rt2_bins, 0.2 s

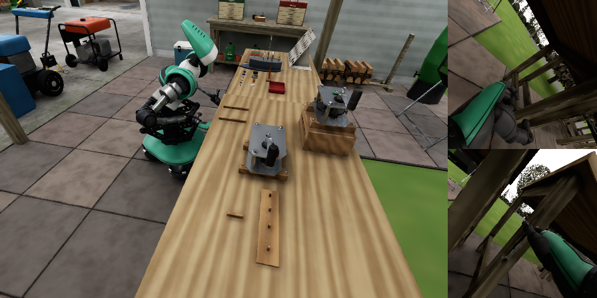R 395 -223 530, 57 -15 -80, 79 -18 59, 27, tips 55 104 74, 27 140 102, 5 151 105, -17 145 97, -40 123 85. L 383 215 494, 13 -99 -7, -97 -15 20, 28, tips 16 -17 107, 16 -77 108, 6 -44 74, -10 -40 66, -22 -39 59. Base. Camera 644 -1504 1447, -11 78 -62, 98 18 5

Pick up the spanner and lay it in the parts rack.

0 128 128 128 128 128 128 182 128 128 128 128 128 128 127 127 127 128 128 128 128 128 128 128 128 128 128 128 128 180 128 128 128 128 128 128 128 128 128 128 128 128 128 128 128 128 128 128
